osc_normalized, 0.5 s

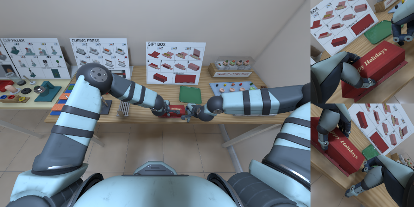R 451 -200 41, 0 6 -100, 100 -5 0, 48, tips 13 -10 103, 15 38 53, 3 63 105, -9 32 49. L 484 -88 30, -2 -31 -95, -100 5 0, 58, tips 13 -5 104, 18 -76 105, 3 -76 105, -10 -76 102. Base. Head 0 54. Camera 128 -1 607, 58 0 -82, 0 -100 0

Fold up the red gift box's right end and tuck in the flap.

[-0.003, -0.077, 0.079, 0.087, -0.006, -0.001, -0.19, 0.000, 0.000, 0.000, 0.000, 0.000, 0.000, 0.000, 0.000, 0.000, 0.000, 0.000, 0.000, 0.001, -0.001, -0.001, 0.000, 0.000, 0.000, -0.08, 0.000, 0.000, 0.000, 0.000, 0.000, 0.000, 0.000, 0.000, 0.000, 0.000, 0.000, 0.000, 0.000, 0.000, 0.000, 0.000, 0.000]
